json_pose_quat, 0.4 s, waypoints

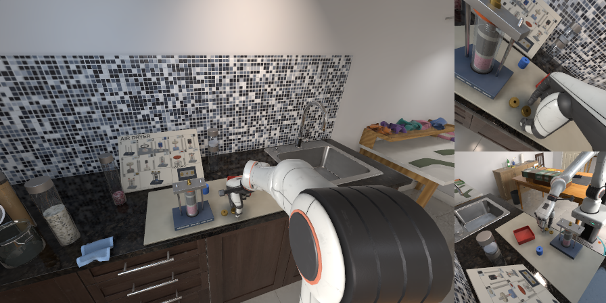R 618 -36 22, 0 0 -100, 100 8 0, 23, tips 21 36 177, 22 98 178, 9 62 98, -14 57 88, -31 57 79. Camera 30 135 618, 86 -20 -46, -23 -97 0
{"arm": {"position": [0.618, -0.036, 0.022], "rotation": [0.000, -0.678, -0.735, 0.002], "gripper": 0.023, "thumb": [0.021, 0.036, 0.177], "index": [0.022, 0.098, 0.178], "middle": [0.009, 0.062, 0.098], "ring": [-0.014, 0.057, 0.088], "little": [-0.031, 0.057, 0.079]}}

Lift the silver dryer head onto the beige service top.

{"arm": {"position": [0.618, -0.036, 0.028], "thumb": [0.021, 0.035, 0.177], "index": [0.022, 0.097, 0.178], "middle": [0.008, 0.062, 0.104], "ring": [-0.014, 0.057, 0.093], "little": [-0.030, 0.055, 0.083]}}
